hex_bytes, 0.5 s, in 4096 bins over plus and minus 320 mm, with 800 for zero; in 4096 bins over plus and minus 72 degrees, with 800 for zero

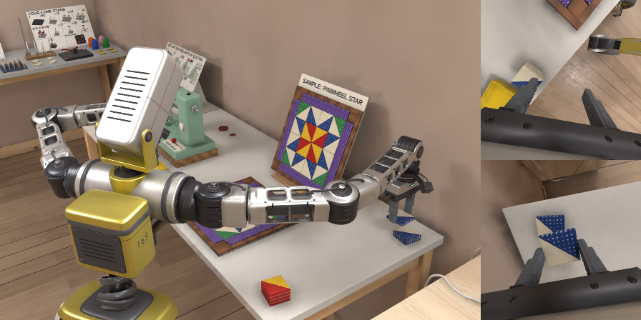R 426 798 1164, 0 100 0, -82 0 -58, 55. L -344 756 1431, 0 100 0, -52 0 -85, 74. Base. Camera 1658, -2 46 89, 100 4 0

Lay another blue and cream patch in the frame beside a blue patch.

5B99E17FA8088042658DF80080080080080080053C800800800
